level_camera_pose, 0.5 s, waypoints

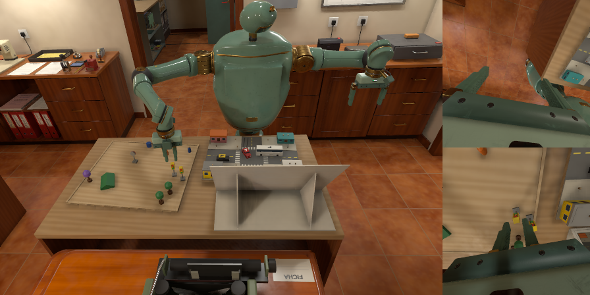R -238 707 866, 0 100 -1, 99 0 11, 26. L 582 570 1029, 0 100 0, -100 0 2, 110. Base. Camera 812, -3 61 79, 100 4 0
R441677466500600499599500511026 L646642507500600500400500502110 B500500500

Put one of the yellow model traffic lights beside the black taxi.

R441686466500600500599500512026
